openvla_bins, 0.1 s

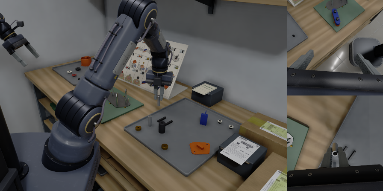R 69 7 1067, 0 88 47, 96 13 -25, 15. L -548 -176 1130, 57 74 35, -7 47 -88, 110. Base. Camera 607, 0 -88 -47

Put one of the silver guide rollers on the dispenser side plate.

121 116 127 128 128 128 16 128 128 128 128 128 128 255 128 128 128
